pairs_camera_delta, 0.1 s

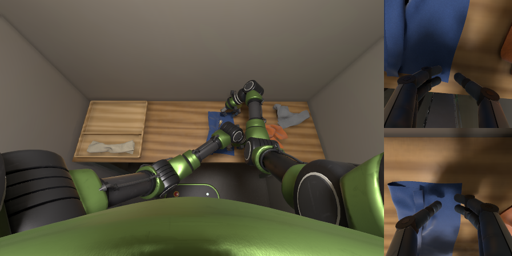R 226 -85 998, 0 41 91, 100 -8 4, 23, tips 0 -21 145, 12 20 146, -12 19 147. L 236 108 913, -1 40 92, 100 0 1, 23, tips 0 20 146, 12 -20 147, -12 -20 147. Base. Head 0 66. Camera 918, 0 -41 -91

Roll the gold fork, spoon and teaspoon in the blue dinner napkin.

R: position x=+1 y=+0 z=+1 rotation rx=+0.0 ry=+0.1 rz=+0.3 grip=-1 thumb thumb_x=+0 thumb_y=+0 thumb_z=+0 index index_x=+0 index_y=+1 index_z=+0 middle middle_x=+0 middle_y=+0 middle_z=-1 | L: position x=+0 y=+1 z=+1 rotation rx=+0.0 ry=+0.1 rz=+0.3 grip=+1 thumb thumb_x=+0 thumb_y=+1 thumb_z=+0 index index_x=+0 index_y=-1 index_z=+0 middle middle_x=+0 middle_y=+0 middle_z=+0 | base forward=+0 left=+0 turn_left=+0.0 | head pan=+0.1 tilt=+0.0
